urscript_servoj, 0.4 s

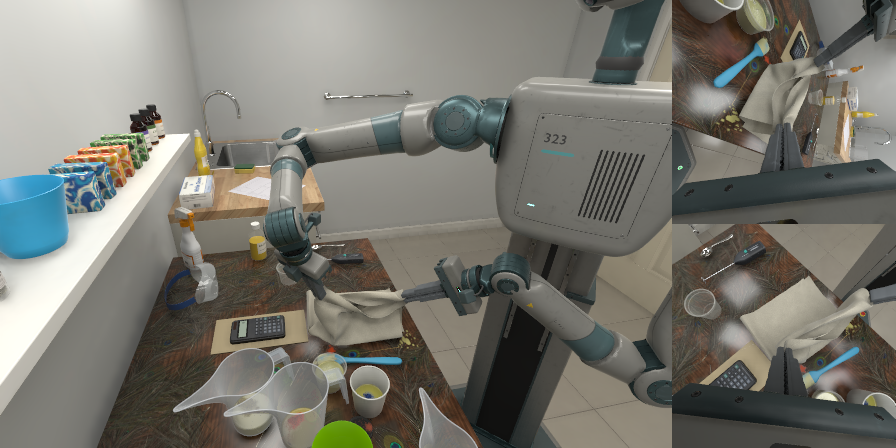R joints 18 77 -38 121 84 -99 -135, 302 -468 939, -40 1 -91, 10 99 -3, 2. L joints 4 2 -75 125 15 -70 80, 173 -280 929, 0 -81 -58, 0 -58 81, 2. Torso joints 832. Camera 862 -37 1508, -73 -50 -46, -56 83 0
servoj([0.3076, 1.3450, -0.6549, 2.1165, 1.4735, -1.7215, -2.3556]) # right
rq_move(250) # right
servoj([0.0718, 0.0361, -1.3161, 2.1812, 0.2677, -1.2268, 1.3953]) # left
rq_move(250) # left
set_torso([0.832])

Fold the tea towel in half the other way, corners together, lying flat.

servoj([0.1650, 1.4454, -0.7161, 2.1881, 1.3004, -1.5093, -2.5547]) # right
rq_move(254) # right
servoj([0.0098, 0.0567, -1.3711, 2.0523, 0.2113, -1.0030, 1.3673]) # left
rq_move(255) # left
